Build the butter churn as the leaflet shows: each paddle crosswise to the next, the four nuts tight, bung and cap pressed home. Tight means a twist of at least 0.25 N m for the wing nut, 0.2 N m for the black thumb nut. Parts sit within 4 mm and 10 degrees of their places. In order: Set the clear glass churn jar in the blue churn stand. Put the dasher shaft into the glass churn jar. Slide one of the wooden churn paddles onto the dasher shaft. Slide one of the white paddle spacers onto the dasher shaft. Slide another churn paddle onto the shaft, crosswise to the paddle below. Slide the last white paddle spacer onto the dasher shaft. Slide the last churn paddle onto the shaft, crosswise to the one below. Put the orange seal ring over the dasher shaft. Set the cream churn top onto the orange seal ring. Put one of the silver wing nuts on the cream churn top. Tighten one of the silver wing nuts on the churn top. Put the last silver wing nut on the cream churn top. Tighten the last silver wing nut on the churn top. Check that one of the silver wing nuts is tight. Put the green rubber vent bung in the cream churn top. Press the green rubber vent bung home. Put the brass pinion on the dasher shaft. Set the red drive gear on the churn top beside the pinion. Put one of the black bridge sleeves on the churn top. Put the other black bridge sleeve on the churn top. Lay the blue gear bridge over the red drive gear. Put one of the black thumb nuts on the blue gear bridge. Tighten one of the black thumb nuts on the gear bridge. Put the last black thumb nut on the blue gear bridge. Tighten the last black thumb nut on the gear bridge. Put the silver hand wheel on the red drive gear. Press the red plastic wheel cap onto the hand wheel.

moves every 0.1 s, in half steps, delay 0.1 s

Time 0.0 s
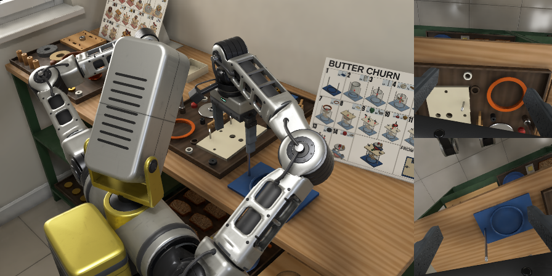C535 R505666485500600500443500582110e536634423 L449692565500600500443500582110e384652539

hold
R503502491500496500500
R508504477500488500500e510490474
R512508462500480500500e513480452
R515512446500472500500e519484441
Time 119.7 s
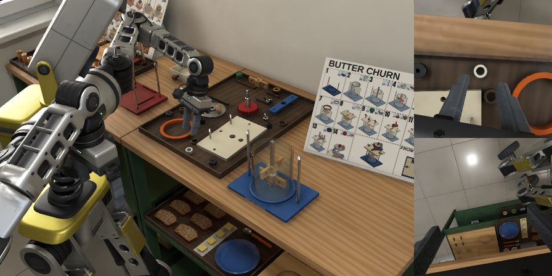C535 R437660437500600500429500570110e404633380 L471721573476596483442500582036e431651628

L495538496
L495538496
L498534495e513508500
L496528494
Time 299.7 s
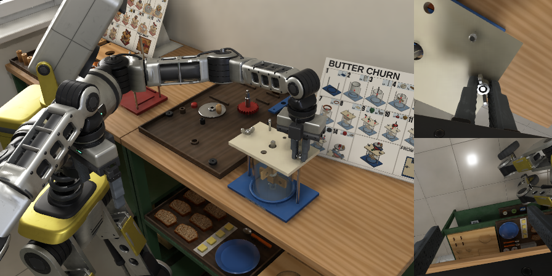C535 R437660437500600500429500570110e403633380 L547698504500600500575500433015e501656558

L502498501501602498500
L502498501500602500500
L500498500500602500500e499492502
L500498500500602500500
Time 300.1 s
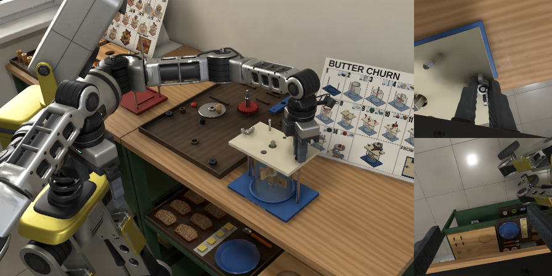C535 R437660437500600500429500570110e403632380 L547698504500600500506500400015e501656558

L500498500498602499500
L500496500498596499500
L500496500500560500500
hold
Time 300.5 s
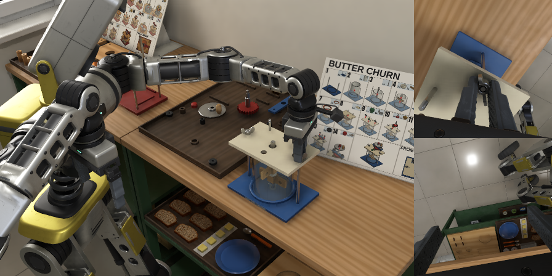C535 R437660437500600500429500570110e403632379 L547698504500600500445500417015e501655558

hold
L500496500500500500500
L500496500500500500534
L500498500
hold
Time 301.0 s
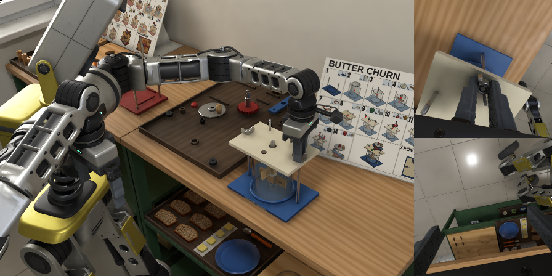C535 R437660437500600500429500570110e403632379 L547697504500600500444500417039e501655558

L500504500500500500500
L500504500500494500500
L500502500500458500500
L500500500500418500500e500498500
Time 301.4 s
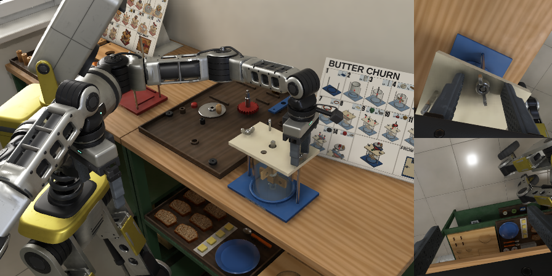C535 R437660437500600500429500570110e403632379 L547698504500600500449500414049e501656558

L500500500500402500500
L500500500500400500500
L500500500500400500500
L500500500500400500500e500500500
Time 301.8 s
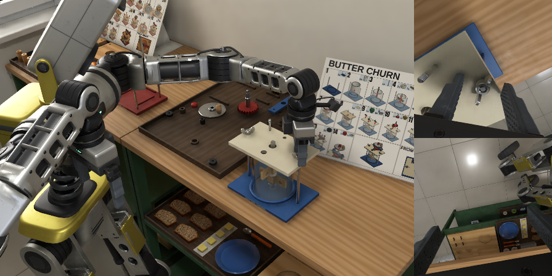C535 R437660437500600500429500570110e403632379 L547698504500600500520500402049e501656558

L498500499500398500500
L500500500500398500500
L500500500499400502500
L500500500499400502500
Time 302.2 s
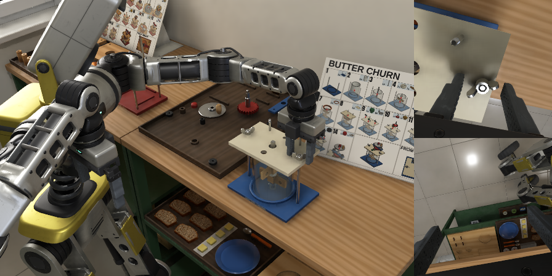C535 R437660437500600500429500570110e403632379 L547698504500600500583500445049e501657557

L500500500500400500500e499498502
L500500500500400500500
L500498500500398500500
L498500499500398500500
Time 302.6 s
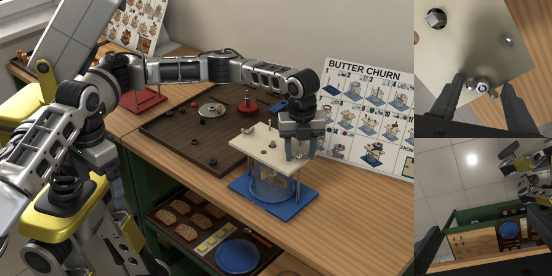C535 R437660437500600500429500570110e403632379 L547697504500600500598500518049e501657557

L500500500500400500500
L500500500500400500500
L500500500500400500500e500500500
L500500500500400500500
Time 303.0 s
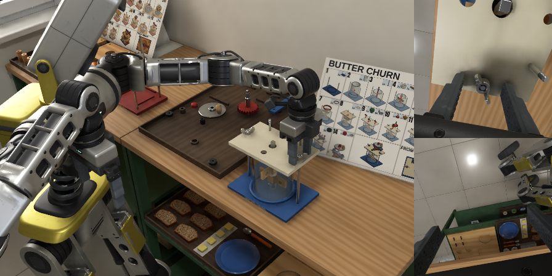C535 R437660437500600500429500570110e403632379 L547698504500600500557500582049e501658557

L499500502500398500500
L500502500497406501500
L500500500498442499500
L500500500500480500500
